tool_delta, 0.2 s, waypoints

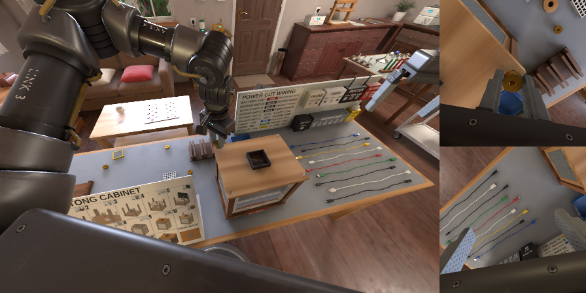R 449 221 309, 0 100 0, -98 0 21, 110. L -9 401 354, 0 100 0, -75 0 66, 26. Base. Head 12 50. Camera 1453, 0 77 64, 100 0 0

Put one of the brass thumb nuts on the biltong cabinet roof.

R500500500 L500500508500500500487 B500500500
